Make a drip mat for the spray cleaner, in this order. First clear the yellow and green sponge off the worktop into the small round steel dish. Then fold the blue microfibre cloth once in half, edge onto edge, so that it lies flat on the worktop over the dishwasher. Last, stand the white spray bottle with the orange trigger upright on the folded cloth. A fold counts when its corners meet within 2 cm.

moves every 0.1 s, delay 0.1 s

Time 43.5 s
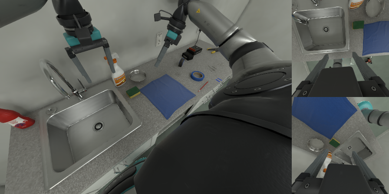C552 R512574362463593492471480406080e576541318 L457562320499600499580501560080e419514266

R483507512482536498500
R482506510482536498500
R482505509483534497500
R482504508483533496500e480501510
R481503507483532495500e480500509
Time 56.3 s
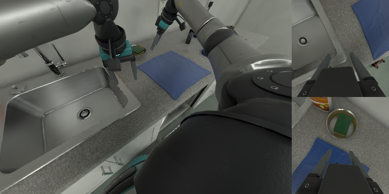C552 R512572398467593520539494592059e559537328 L481569321503598519597493525063e425518270

R549508479498485493496 L536509501509516500495
R549508480499485492500 L535508501509516500500e514502507
R550508480499485492495 L535508501509516500494
R549507480499485493500 L535508501509516500500
R549507480498485493496 L536508501508516499495
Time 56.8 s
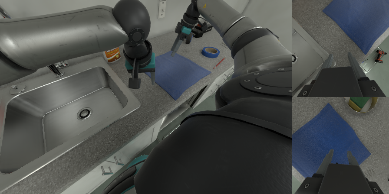C552 R539577388477597510511492599045e576533320 L500573322511594533599491493047e432520274

R550507480498485492500 L536508501508516499500
R550507480498485492495 L536508501509516500495
R550507480499485493500 L537508501509516500500
R549507480499485493496 L536508500509516499495
R548507481499485493500 L534508500509515499500
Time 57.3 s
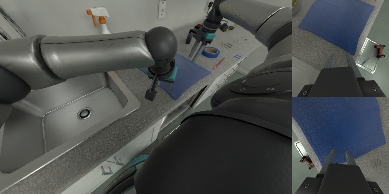C552 R566580377489599503482495598036e588523310 L520578323522588542593494463037e442524277

R544506482499486493500 L532507500508514500500
R536504486499489494500 L526505500506512500500
R524503491499493496500 L517503500504508500500
R511502496 L507502500
R504501499500499499500 L503501500501501499497
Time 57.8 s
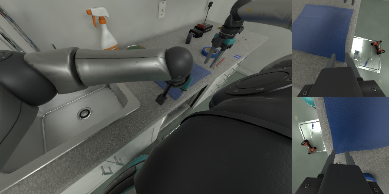C552 R586583369499600500460500592032e593514302 L535581323533582546581500442032e449527279

hold
L499500500500500500500
hold
hold
R501506500500499500500 L499508500499499499500e500501500
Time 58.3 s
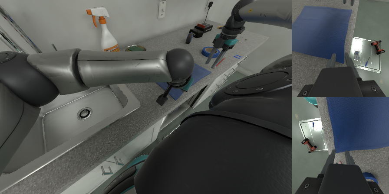C552 R588583369500600500459500591032e593513302 L535581323534582547581500441029e449528279

R502513501500497500500 L497516499499498499500
R503517501500496500500 L497521499499497499500
R504517501500497500500 L497523499499497498500
R504515501500497500500 L497520499499498498500
R502512501500498500488 L497516499499499499490
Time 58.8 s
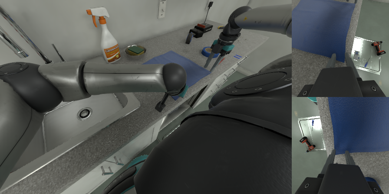C552 R589590369500600500455501589032e592515303 L534591322534582546583497444029e449532279

R501507501 L498509500
R500502500500501500478 L499503500500501501490
R500500500500502500500 L500503499500502501490
R500500500500503500486 L501502499500502501492
L500502499500502501495
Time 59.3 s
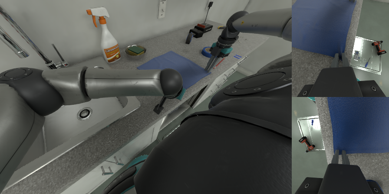C552 R589593370500600500455501589005e592517304 L533593322534582546583497444009e448534278

R500500501500502500500 L501502499501502502500
R500499500500503500500 L500502500501502502500
R500500500 L500502500500502501500
hold
L500502500500501501490
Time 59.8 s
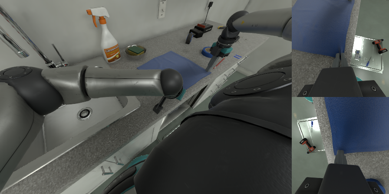C552 R589593370500600500459500591000e592517304 L534593322534582546581500441004e448534278

L500502500500500501500
hold
hold
R500497500
R500495500500501500530
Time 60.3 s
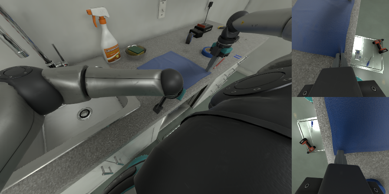C552 R589593370500600500459501591000e592517304 L534593322534582547581500441003e448533278

R498495498
R496497497
R497499497
R499502499500499500500
R500505500500497500500
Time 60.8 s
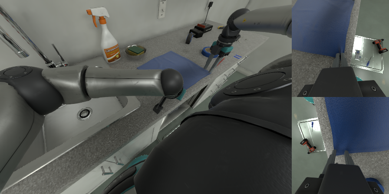C552 R588591369500600500460500591030e593515303 L534593322534582547581500441003e448534278

R500508501500496500500
R500508501500496500500
R500507500500496500490
R500504500500499500500
R500503500500501500490
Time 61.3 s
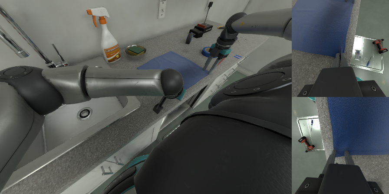C552 R588594369500600500454500589024e592516304 L534593322534582547581500441003e448534279

R500503500500502500490
R500503499499502500491
R500503499499503500495
R500503499500503500495
R500503500500502500500
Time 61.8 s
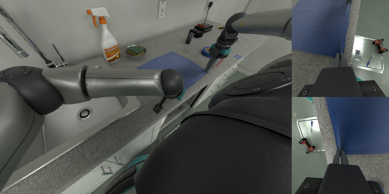C552 R588594369500600500458500591004e592516304 L534593322534582547581500441003e448534278

R500503500499502500500
hold
R500503500500501500490
hold
hold
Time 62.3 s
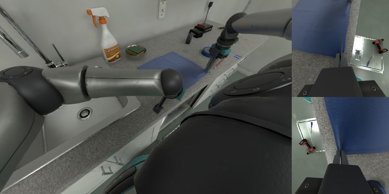C552 R588594369500600500460500592003e592516304 L534593322534582547581500441003e448534279

R497492503501500500500 L498492504
R492480507502500499500 L495480510
R488468512503500499500 L492469516501500500500
R484462517505500500500 L489464520e493478500
R480461524506500500500 L484463525502501499500e489479499
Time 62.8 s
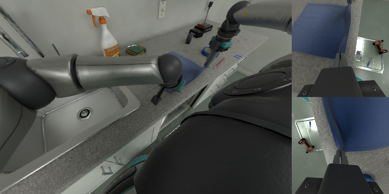C552 R584584372501600504460496591003e592514303 L531584327534581547581501441003e447529278

R477463531508500499500 L479463530502501499500
R475466536509500498500 L474465535502500499500
R474472539510500498500 L472471537503500499500
R472486543511501499500 L469485539504500499500
R469500545512501498500 L467501540503500500500
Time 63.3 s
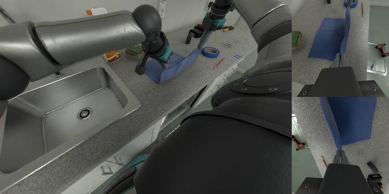C552 R571567390502598520459483590003e584527314 L518566345535579550580502440003e441521277

R471516544512500498500 L469517539503500500500
R474527541511500498500 L472528535503500500500
R478531535510500499500 L475533530503500500500e503521500
R481530529508499499500 L478532525e505519499
R487526522506500500500 L483528518e506517499
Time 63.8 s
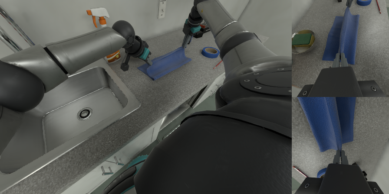C552 R557578410504593537459468586003e569537324 L503578363536576553580504440003e440530277

R491521517 L488525513501499500500e506514500
R494517513502500499500 L490521509
R496515510 L492518506
R499509506 L496512502
L499505500
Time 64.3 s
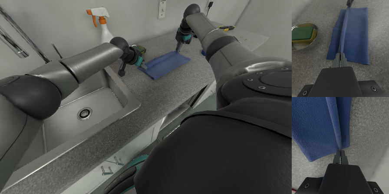C552 R552588417504592540459465584003e560540327 L497589369537575555581504441003e444537277

R502500501
hold
R502499500 L500499497
R502492495 L503491492
R504483489 L507482485
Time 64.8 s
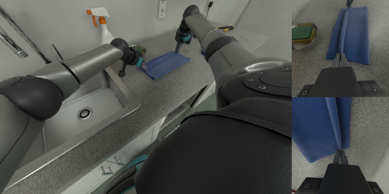C552 R552588417504592540459465584003e559541327 L497589369536575555581504441003e444538277

R508476482499500500500 L513474478
R512471475496500501500 L517469472498501501500
R517467469494500501500 L522466469e491473500
R522467466492500501500 L525466468498500501500e496472501
R523467465491500501500 L526468468497500501500
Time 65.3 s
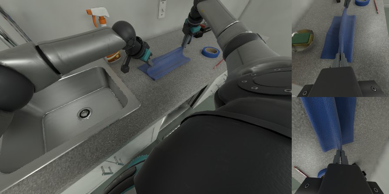C552 R558573406504594535459469586003e570537323 L506573356536576554580504441003e437528276

R522469467491500501500 L525469470
R517475473493500501500 L519476477498501501500
R511484482495500501500 L512485486
R501499497498500500500 L502499499
R492511510502500499500 L492511510
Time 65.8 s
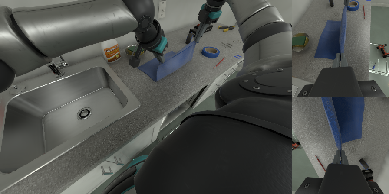C552 R567561393502597524460478589003e578530318 L516561345535579551580503441003e439518276

R484521522505500499500 L483522520501500499500
R481527528507500499500 L478527526502500499500
R479530531508500499500 L476530529503500499500
R480529531508500499500 L477530528
R483525526507500499500 L480527523502500500500
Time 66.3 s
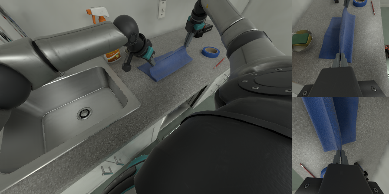C552 R558574406503594534459470586003e572535322 L506574357536577553580503440003e437527276

R487522521505500499500 L484524518e504513500
R491520516504500500500 L487522513e504510500
R493517514 L490520510
R496515511 L492518507
R497512509 L493515505
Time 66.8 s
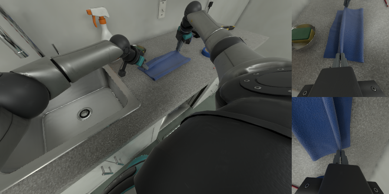C552 R551586415503592540459465584003e563540326 L499586365537576554580504440003e439535276

R499508505 L495509502
hold
L499500499500499501500
hold
hold
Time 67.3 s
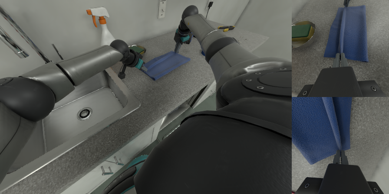C552 R550589417503592540459465584003e560541327 L498590366536576555580504441003e441537276

R502499501501500499519 L498500499500500501518
hold
hold
hold
hold
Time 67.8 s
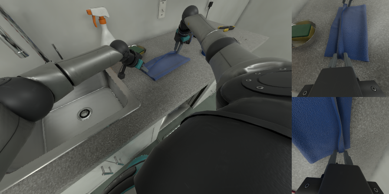C552 R551588417504591541459465584022e560541327 L497590366536576555580505441021e440537276

hold
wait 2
R500489497 L498489496
R498477493500501501500 L495477492
R491466488500502503500 L490467485499498500500
R483463486499503507503 L487465480498496500500e474475492
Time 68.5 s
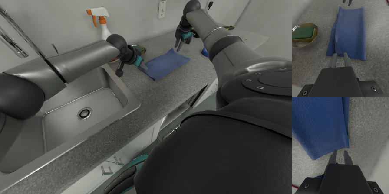C552 R550582415504591541460464584022e562540326 L496583363535576555581505441021e437535275

R473469486499505511500 L485473478498494500500
R465479486498507514505 L485485478497492500500
R461485487498508516500 L486490479496491500500
R461486488498508517500 L486492479496491500500
R461486488499508517500 L486492479497491500500
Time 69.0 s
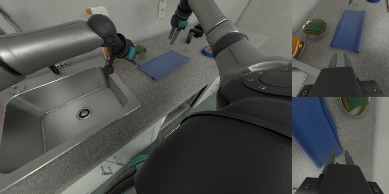C552 R533567408487591539479459589028e564538326 L488571352528579555588502453021e425524270

R461486488499508517504 L486492479497491500500
R461485488499508517500 L486492480497491500500
R462485489498508516500 L486493480497491500500
R462485489498507516500 L486493479496492500500
R462485488499507516504 L486492479496492500500
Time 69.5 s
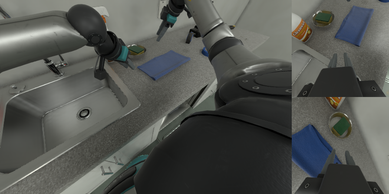C552 R512559401466585541506459591032e562541326 L480567340518581555595500468021e417520265

R461485488499508517500 L486493478496491500500e489488490
R462485489499508517500e491512499 L486493478497491501500
R462484489499508516500e488514500 L486492479497491501500
R462485489499508516505 L486493479496491500500
R462483489499508517500 L485492479496491500500
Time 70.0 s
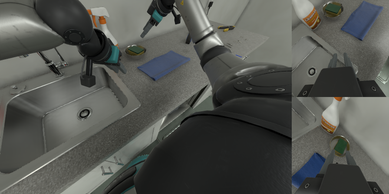C552 R492551395448572546531466589040e558548326 L473563329509585552599499485021e412515260

R462483489499507517500 L486492478497491500500
R462484489499507517500 L486492479497491500500
R462484489499508516504e474517499 L486493479496491500500
R463484489499508516500e461524496 L486493479496491500500
R463485491499507516500e446529491 L487493480497491501500
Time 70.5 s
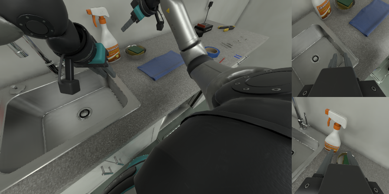C552 R472542389435555553552481583045e548555325 L465559317501588548600499502021e407511254

R466490498499507516500e443528486 L490494484498493501500
R471496505499507515500e451522484 L493496490498496500500
R480501508499506512500e468515487 L497498495
R487503508499504508500e482509491
R494502506500502504500
